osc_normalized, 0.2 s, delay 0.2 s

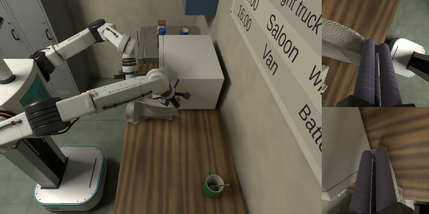R 816 -5 1111, 41 33 -85, 46 -88 -12, 9. L 599 -10 1145, 5 -49 -87, -81 -53 25, 10. Camera 725 -676 1842, 1 66 -75, 100 -1 0

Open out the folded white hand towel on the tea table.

[-0.003, -0.210, -0.195, -0.032, 0.005, 0.000, 0.92, -0.003, -0.215, -0.195, 0.000, 0.000, -0.001, 0.90]
